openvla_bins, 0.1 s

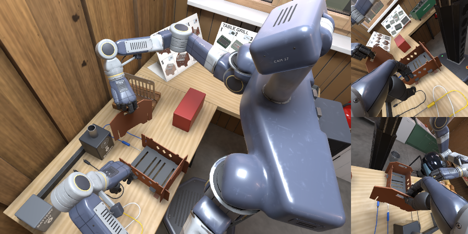R -180 -34 827, -7 59 81, 52 71 -47, 0, tips 16 46 124, 24 52 125, 6 51 125, -10 43 56, -22 42 51. L -176 227 693, -7 60 80, -53 65 -54, 22, tips 15 -28 124, 24 -66 125, 6 -65 125, -10 -40 66, -22 -39 59. Base. Camera 1793, 8 -60 -80

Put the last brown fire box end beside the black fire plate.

130 140 119 129 121 117 0 128 128 128 128 128 128 128 128 128 128 128 128 128 128 128 128 128 128 128 128 128 58 128 128 128 128 128 128 128 128 128 128 128 128 128 128 128 128 128 128
